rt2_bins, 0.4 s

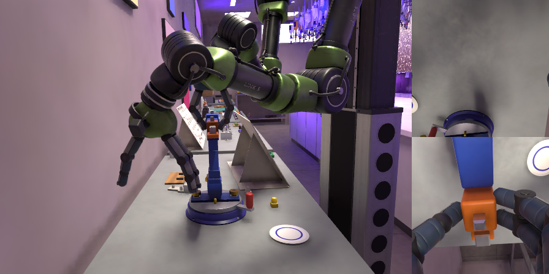R 435 130 307, -1 1 -100, -97 25 1, 25, tips 0 -22 146, 12 20 146, -12 20 147. L 601 321 233, 0 0 -100, 86 -50 0, 126, tips 0 75 145, 12 -74 147, -12 -74 147. Base. Camera 643 881 415, -24 -95 -18, -97 25 -4

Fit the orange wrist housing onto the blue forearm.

0 128 128 128 128 128 128 175 128 121 128 128 137 128 128 138 128 128 128 128 128 128 128 0 128 128 128 128 128 128 128 128 128 128 128 128
